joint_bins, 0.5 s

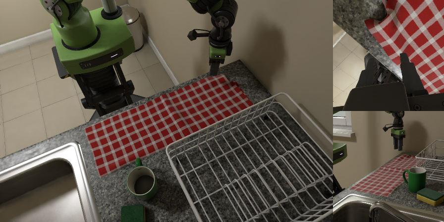R joints -49 59 5 68 7 53 -12, 354 402 988, 0 0 -100, 85 -53 0, 37. Torso joints 328. Camera 772 44 1598, -47 17 -87, 43 90 -5

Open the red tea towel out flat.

122 147 121 97 129 141 123 102 128
